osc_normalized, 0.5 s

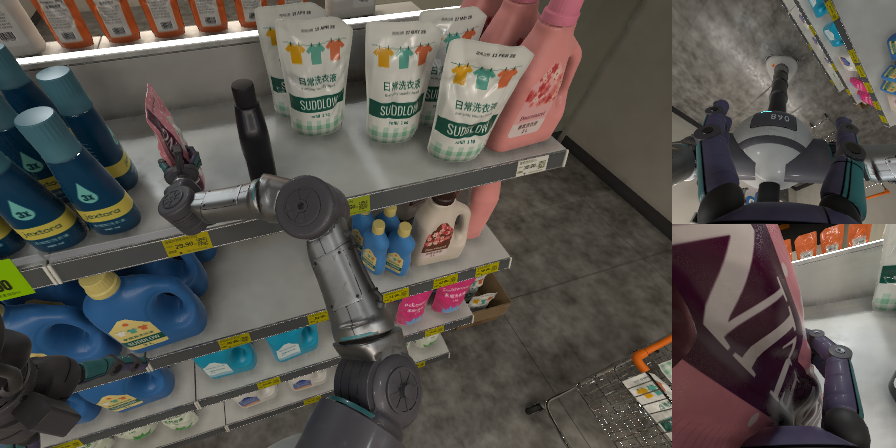R 527 -376 557, 76 -64 -8, -65 -75 -13, 13, tips 0 -10 96, 8 14 97, -8 15 97. L 226 -15 649, 0 0 -100, 0 -100 0, 83, tips 0 50 96, 8 -49 97, -8 -49 97. Camera 17 -68 977, 30 -55 -78, -88 -47 0

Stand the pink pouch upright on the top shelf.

[0.031, -0.020, -0.068, 0.008, 0.016, 0.001, 0.96, 0.000, -0.045, 0.018, 0.000, 0.030, 0.011, 0.000, 0.031, 0.010, 0.000, 0.000, 0.000, 0.000, 0.000, 0.000, -1.00, 0.000, 0.000, 0.000, 0.000, 0.000, 0.000, 0.000, 0.000, 0.000]
